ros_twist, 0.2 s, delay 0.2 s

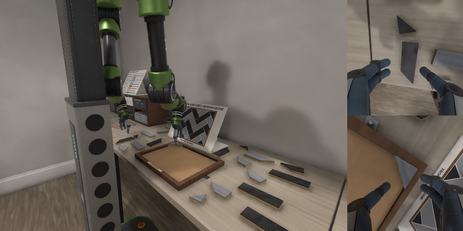R 380 14 865, 14 11 -98, 78 59 18, 60, tips 0 -39 145, 12 39 146, -12 39 146. L 178 354 888, 5 11 -99, 2 -99 -11, 59, tips 0 39 145, 12 -38 146, -12 -38 146. Base. Camera -252 -744 1235, 61 77 -21, 78 -62 -1

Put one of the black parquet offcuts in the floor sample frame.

right_twist: {linear: {x: 0.002, y: -0.094, z: 0.005}, angular: {x: 0.04, y: 0.05, z: -0.68}}
right_gripper: {position: 0.060}
right_thumb: {thumb_x: 0.000, thumb_y: 0.000, thumb_z: 0.000}
right_index: {index_x: 0.000, index_y: 0.000, index_z: 0.000}
right_middle: {middle_x: 0.000, middle_y: 0.000, middle_z: 0.000}
left_twist: {linear: {x: 0.000, y: 0.000, z: 0.000}, angular: {x: 0.00, y: 0.00, z: 0.00}}
left_gripper: {position: 0.060}
left_thumb: {thumb_x: 0.000, thumb_y: 0.000, thumb_z: 0.000}
left_index: {index_x: 0.000, index_y: 0.000, index_z: 0.000}
left_middle: {middle_x: 0.000, middle_y: 0.000, middle_z: 0.000}
cmd_vel: {linear: {x: 0.000, y: 0.000}, angular: {z: 0.00}}
